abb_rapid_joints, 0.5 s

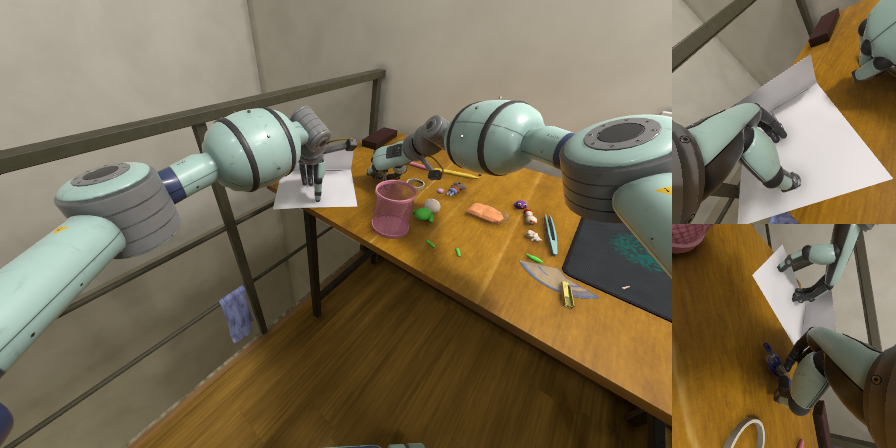R joints 99 20 -123 45 -30 33 87, 802 -170 750, 56 -12 -82, 20 98 -1, 1, tips 18 34 106, 19 57 108, 6 44 66, -10 42 59. L joints 88 6 -85 53 53 -71 59, 742 22 754, 0 1 -100, -99 -13 0, 60, tips 15 -9 124, 21 -84 125, 4 -85 125, -12 -85 122. Torso joints 166. Camera 132 -4 1124, 78 -3 -63, -4 -100 0
T_ROB_R: MoveAbsJ [98.9,20.4,-122.8,45.0,-30.5,32.8,87.3], vmax, fine, tool0;
T_ROB_R: g_MoveTo 1.2;
T_ROB_R: Set_thumb [17.8,34.3,106.0];
T_ROB_R: Set_index [18.7,56.7,108.0];
T_ROB_R: Set_middle [6.4,44.4,66.2];
T_ROB_R: Set_ring [-10.2,41.7,58.7];
T_ROB_L: MoveAbsJ [87.6,5.7,-84.5,53.0,52.9,-71.4,59.0], vmax, fine, tool0;
T_ROB_L: g_MoveTo 60.4;
T_ROB_L: Set_thumb [14.8,-9.1,124.3];
T_ROB_L: Set_index [20.9,-84.3,125.4];
T_ROB_L: Set_middle [4.4,-84.7,125.0];
T_ROB_L: Set_ring [-12.3,-84.8,121.6];
Set_torso [166.3];

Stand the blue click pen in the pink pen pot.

T_ROB_R: MoveAbsJ [102.4,21.6,-123.4,46.9,-30.6,35.4,89.8], vmax, fine, tool0;
T_ROB_R: g_MoveTo 0.0;
T_ROB_R: Set_thumb [17.6,35.4,105.5];
T_ROB_R: Set_index [19.6,53.7,106.3];
T_ROB_R: Set_middle [6.3,44.4,66.7];
T_ROB_R: Set_ring [-10.2,41.8,59.7];
T_ROB_L: MoveAbsJ [87.6,5.6,-84.5,52.9,53.0,-71.3,58.9], vmax, fine, tool0;
T_ROB_L: Set_thumb [14.5,-8.6,124.5];
T_ROB_L: Set_middle [4.3,-84.7,126.0];
T_ROB_L: Set_ring [-12.3,-85.0,121.6];
